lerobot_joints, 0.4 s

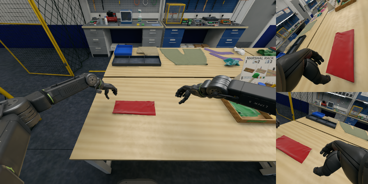R joints 100 71 -110 117 -105 42 -118, 504 -227 215, -8 41 -91, 100 -1 -9, 44, tips 12 11 105, 18 67 105, 3 68 105, -11 68 102, -23 69 92. L joints 73 42 -86 74 97 -48 -20, 611 180 121, -9 -4 -99, -70 72 3, 43, tips 12 -11 104, 18 -67 105, 3 -67 105, -11 -68 102, -23 -70 92. Torso joints 765. Base. Head 0 45. Camera 135 -1 637, 71 0 -71, 0 -100 0
{"right_j1.pos": 100.2, "right_j2.pos": 71.1, "right_j3.pos": -110.5, "right_j4.pos": 116.7, "right_j5.pos": -105.4, "right_j6.pos": 41.5, "right_j7.pos": -117.8, "right_grip.pos": 54, "right_thumb_x.pos": 12.4, "right_thumb_y.pos": 11.4, "right_thumb_z.pos": 104.6, "right_index_x.pos": 17.6, "right_index_y.pos": 67.3, "right_index_z.pos": 105.1, "right_middle_x.pos": 2.9, "right_middle_y.pos": 68.0, "right_middle_z.pos": 105.3, "right_ring_x.pos": -10.6, "right_ring_y.pos": 68.0, "right_ring_z.pos": 102.1, "right_little_x.pos": -23.3, "right_little_y.pos": 69.3, "right_little_z.pos": 92.1, "left_j1.pos": 73.3, "left_j2.pos": 41.9, "left_j3.pos": -85.5, "left_j4.pos": 73.5, "left_j5.pos": 96.5, "left_j6.pos": -47.7, "left_j7.pos": -19.7, "left_grip.pos": 54, "left_thumb_x.pos": 12.3, "left_thumb_y.pos": -11.4, "left_thumb_z.pos": 104.3, "left_index_x.pos": 17.8, "left_index_y.pos": -67.4, "left_index_z.pos": 105.2, "left_middle_x.pos": 3.4, "left_middle_y.pos": -67.2, "left_middle_z.pos": 104.8, "left_ring_x.pos": -10.5, "left_ring_y.pos": -67.6, "left_ring_z.pos": 101.9, "left_little_x.pos": -22.7, "left_little_y.pos": -69.5, "left_little_z.pos": 92.2, "t1.pos": 764.8, "forward.pos": 0.0, "left.pos": 0.0, "turn_left.pos": 0.0, "pan.pos": 0.0, "tilt.pos": 45.0}

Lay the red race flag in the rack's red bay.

{"right_j1.pos": 101.5, "right_j2.pos": 75.4, "right_j3.pos": -110.0, "right_j4.pos": 120.7, "right_j5.pos": -103.9, "right_j6.pos": 43.1, "right_j7.pos": -119.5, "right_grip.pos": 54, "right_thumb_x.pos": 12.5, "right_thumb_y.pos": 11.2, "right_thumb_z.pos": 104.6, "right_index_x.pos": 17.5, "right_index_y.pos": 67.5, "right_index_z.pos": 105.1, "right_middle_x.pos": 3.0, "right_middle_y.pos": 68.0, "right_middle_z.pos": 105.3, "right_ring_x.pos": -10.5, "right_ring_y.pos": 68.1, "right_ring_z.pos": 102.1, "right_little_x.pos": -23.2, "right_little_y.pos": 69.4, "right_little_z.pos": 92.1, "left_j1.pos": 73.6, "left_j2.pos": 38.6, "left_j3.pos": -85.4, "left_j4.pos": 75.7, "left_j5.pos": 100.4, "left_j6.pos": -50.0, "left_j7.pos": -34.7, "left_grip.pos": 53, "left_thumb_x.pos": 12.4, "left_thumb_y.pos": -11.5, "left_thumb_z.pos": 104.4, "left_index_x.pos": 17.8, "left_index_y.pos": -67.2, "left_index_z.pos": 105.2, "left_middle_x.pos": 3.5, "left_middle_y.pos": -67.0, "left_middle_z.pos": 104.8, "left_ring_x.pos": -10.5, "left_ring_y.pos": -67.8, "left_ring_z.pos": 101.9, "left_little_x.pos": -22.6, "left_little_y.pos": -69.7, "left_little_z.pos": 92.2, "t1.pos": 764.7, "forward.pos": 0.1, "left.pos": 0.1, "turn_left.pos": 0.0, "pan.pos": 0.0, "tilt.pos": 45.0}
